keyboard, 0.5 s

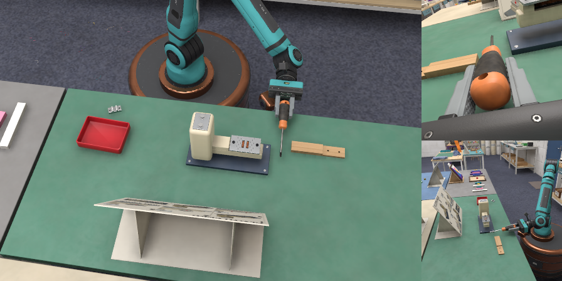R 217 1252 931, -14 8 -99, -99 -1 14, 33. Camera 1295, -2 83 55, 100 2 0

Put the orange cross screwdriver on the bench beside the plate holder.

> f9 w1 k1 x9
